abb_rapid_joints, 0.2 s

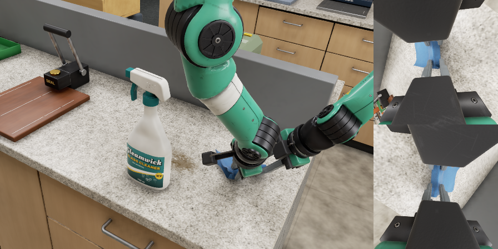R joints -86 -10 51 -58 -36 38, 132 -27 25, 51 26 -82, 84 2 54, 19. L joints -89 -9 50 -56 -39 40, 130 29 26, 52 -24 -82, -84 -2 -54, 18. Torso joints 632. Base. Camera -428 404 575, 77 -32 -55, -33 -94 8
T_ROB_R: MoveAbsJ [-86.2,-9.9,50.8,-57.7,-35.8,37.5], vmax, fine, tool0;
T_ROB_R: g_MoveTo 18.8;
T_ROB_L: MoveAbsJ [-88.6,-9.3,50.2,-56.1,-38.7,40.4], vmax, fine, tool0;
T_ROB_L: g_MoveTo 18.5;
Set_torso [632.5];
Set_base [0.0,0.0,0.0];

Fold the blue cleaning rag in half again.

T_ROB_R: MoveAbsJ [-84.4,-10.5,52.5,-56.4,-35.3,34.6], vmax, fine, tool0;
T_ROB_R: g_MoveTo 22.4;
T_ROB_L: MoveAbsJ [-86.9,-9.7,51.8,-54.5,-38.5,37.4], vmax, fine, tool0;
T_ROB_L: g_MoveTo 22.5;
Set_base [0.0,0.1,0.0];
